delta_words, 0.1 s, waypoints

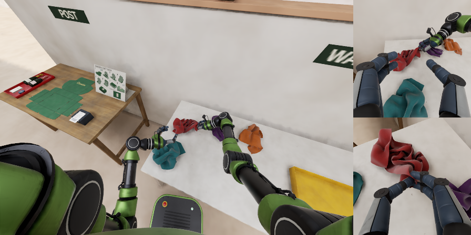R 185 824 565, -41 74 53, 73 -7 68, 0, tips 0 -3 141, 12 5 144, -12 4 143. L -36 657 394, 59 35 73, 78 0 -63, 60, tips 0 39 146, 12 -38 147, -12 -38 147. Base. Head 8 52. Camera 940, 0 79 61, 100 0 0

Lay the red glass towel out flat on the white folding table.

R up 32 tipaway 0t500519487i500483491m500484491 L left 1 up 33 tipaway 0 close 1t500500500i500500500m500500500 B500500500 E502500
